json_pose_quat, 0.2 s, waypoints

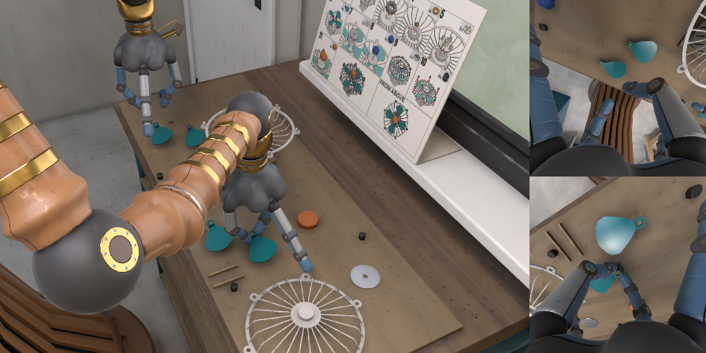R 522 -212 39, 0 -1 -100, 94 34 -1, 11, tips 0 -15 180, 146 0 157, 0 16 180, -146 0 158. L 443 188 139, 0 0 -100, 95 -32 0, 30, tips 0 25 179, 146 0 157, 0 -25 179, -146 0 157. Base. Camera 230 -881 819, 33 68 -65, 90 -43 0
{"right": {"position": [0.522, -0.212, 0.039], "rotation": [0.000, -0.575, -0.818, 0.004], "gripper": 0.011, "thumb": [0.000, -0.015, 0.180], "index": [0.146, 0.000, 0.157], "middle": [0.000, 0.016, 0.180], "ring": [-0.146, 0.000, 0.158]}, "left": {"position": [0.443, 0.188, 0.139], "rotation": [0.000, -0.812, -0.584, 0.001], "gripper": 0.030, "thumb": [0.000, 0.025, 0.179], "index": [0.146, 0.000, 0.157], "middle": [0.000, -0.025, 0.179], "ring": [-0.146, 0.000, 0.157]}, "base": [0.000, 0.000, 0.000]}

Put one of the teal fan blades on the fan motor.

{"right": {"position": [0.522, -0.212, 0.052], "rotation": [0.000, -0.578, -0.816, -0.001], "gripper": 0.000, "thumb": [0.000, -0.009, 0.177], "index": [0.139, 0.000, 0.163], "middle": [0.000, 0.010, 0.177], "ring": [-0.139, 0.000, 0.164]}, "left": {"position": [0.443, 0.189, 0.139], "rotation": [0.001, -0.815, -0.579, 0.001], "thumb": [0.000, 0.025, 0.178], "index": [0.147, 0.000, 0.157], "ring": [-0.145, 0.000, 0.158]}, "base": [0.000, 0.001, 0.000]}
